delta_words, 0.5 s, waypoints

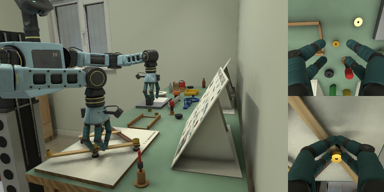R -160 283 630, 0 100 -1, -32 -1 -95, 0, tips 19 -4 130, 19 6 131, -19 17 130, -19 -15 130. L 31 234 1117, -1 100 0, 42 0 91, 36, tips 19 26 131, 19 -26 131, -19 -26 131, -19 26 131. Base. Camera 326, -1 20 98, 100 5 0

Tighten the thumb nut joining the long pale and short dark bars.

R left 5 up 1 near 6 cw 23t500514492i500479488m500479491r500521490 L right 0t500500500i500501500m500500500r500501501 B500500500
